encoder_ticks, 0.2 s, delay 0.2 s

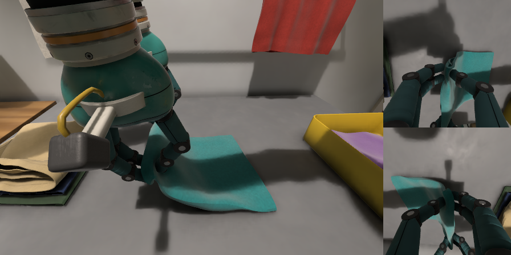R joints 84 21 -74 106 70 -99 8, 347 40 885, 13 -9 -99, -4 99 -10, 3, tips 0 -10 143, 12 10 145, -12 11 145. L joints 87 42 -79 91 -93 71 -20, 489 49 884, 6 -15 -99, 4 -99 15, 7, tips 0 12 144, 12 -12 146, -12 -12 145. Torso joints 480. Base. Head -3 35. Camera 196 -5 1051, 82 -4 -57, -5 -100 0
3003,2281,1212,3256,2845,925,2140,3,0,-10,143,12,10,145,-12,11,145,3042,2526,1144,3087,988,2856,1819,7,0,12,144,12,-12,146,-12,-12,145,480,0,0,2048,2015,2446

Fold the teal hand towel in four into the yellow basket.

3070,2342,1206,3341,2877,933,2194,0,0,-1,139,12,2,142,-12,3,142,3073,2534,1174,3117,994,2854,1842,0,0,2,140,12,-4,143,-12,-4,142,480,0,0,2048,2015,2446
